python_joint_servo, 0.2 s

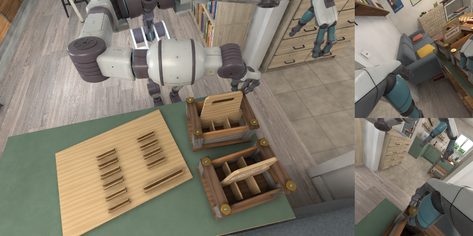R joints 135 14 -96 87 112 -51 -21, 711 232 912, -1 0 -100, 1 100 0, 24, tips 22 36 153, 34 80 155, 9 80 154. L joints 83 72 -13 110 72 -93 24, 679 498 1046, 0 1 -100, -100 -1 0, 119, tips 21 14 152, 30 -130 154, 6 -130 154. Torso joints 280. Camera 1088 -155 1523, -49 11 -86, 34 94 -7
right.servo_j([2.359, 0.246, -1.683, 1.526, 1.957, -0.897, -0.375])
right.gripper.move(0.024)
right.move_thumb(0.022, 0.036, 0.153)
right.move_index(0.034, 0.080, 0.155)
right.move_middle(0.009, 0.080, 0.154)
left.servo_j([1.445, 1.252, -0.233, 1.928, 1.248, -1.630, 0.413])
left.gripper.move(0.119)
left.move_thumb(0.021, 0.014, 0.152)
left.move_index(0.030, -0.130, 0.154)
left.move_middle(0.006, -0.130, 0.154)
torso.move(0.280)

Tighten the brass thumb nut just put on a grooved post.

right.servo_j([2.362, 0.247, -1.686, 1.530, 1.950, -0.890, -0.367])
right.gripper.move(0.022)
right.move_index(0.034, 0.079, 0.154)
right.move_middle(0.009, 0.077, 0.154)
